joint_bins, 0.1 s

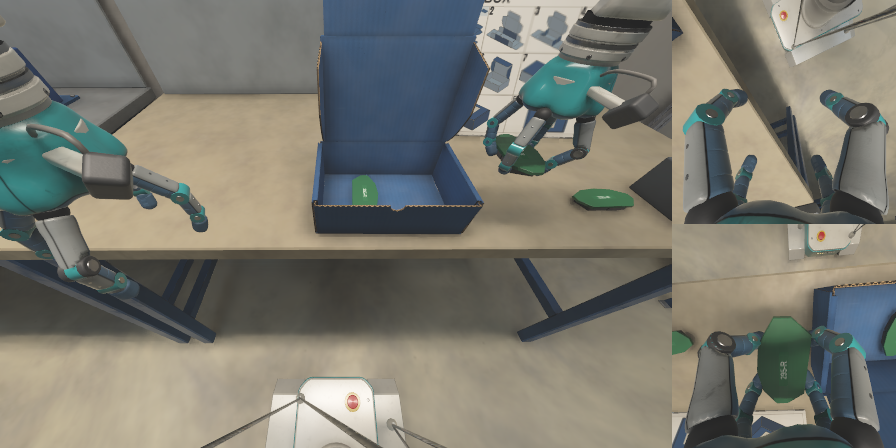R joints 76 60 -93 101 87 -65 17, 448 -274 913, 0 1 -100, 76 65 0, 52, tips 0 -33 121, 33 0 122, 0 33 122, -34 0 122. L joints 43 52 -58 135 -116 98 -76, 289 204 925, 0 0 -100, -94 -34 0, 101, tips 0 57 123, 57 0 123, 0 -57 123, -57 0 123. Torso joints 522. Base. Head 0 50. Camera 153 0 1111, 64 0 -77, 0 -100 0

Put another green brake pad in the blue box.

129 123 129 131 126 127 133 75 128 128 128 128 128 128 128 128 128 128 128 128 128 128 128 128 128 128 128 203 128 128 128 128 128 128 128 128 128 128 128 128 128 128 128 128 128 128
